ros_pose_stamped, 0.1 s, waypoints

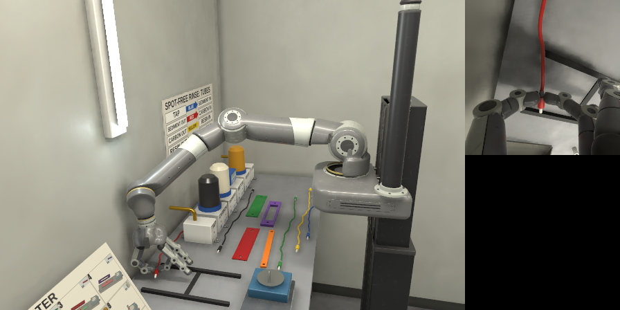R 667 261 832, -12 3 -99, -95 -31 10, 5, tips 0 -17 157, 30 108 169, 0 11 159, -30 107 171. Base. Camera 131 1209 1570, 25 -92 -30, -97 -25 -3
pose: {position: {x: 0.6669, y: 0.2610, z: 0.8318}, orientation: {x: 0.806, y: -0.589, z: -0.056, w: 0.023}}
gripper: {position: 0.0048}
thumb: {thumb_x: 0.0000, thumb_y: -0.0167, thumb_z: 0.1567}
index: {index_x: 0.0303, index_y: 0.1085, index_z: 0.1694}
middle: {middle_x: 0.0000, middle_y: 0.0114, middle_z: 0.1594}
ring: {ring_x: -0.0303, ring_y: 0.1069, ring_z: 0.1709}
base: {forward: 0.0000, left: 0.0000, turn_left: 0.000}

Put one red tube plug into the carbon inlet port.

pose: {position: {x: 0.6669, y: 0.2603, z: 0.8352}, orientation: {x: 0.806, y: -0.589, z: -0.056, w: 0.024}}
gripper: {position: 0.0000}
thumb: {thumb_x: 0.0000, thumb_y: -0.0022, thumb_z: 0.1484}
index: {index_x: 0.0303, index_y: 0.1007, index_z: 0.1742}
middle: {middle_x: 0.0000, middle_y: -0.0121, middle_z: 0.1437}
ring: {ring_x: -0.0303, ring_y: 0.1053, ring_z: 0.1716}
base: {forward: 0.0007, left: 0.0000, turn_left: 0.000}
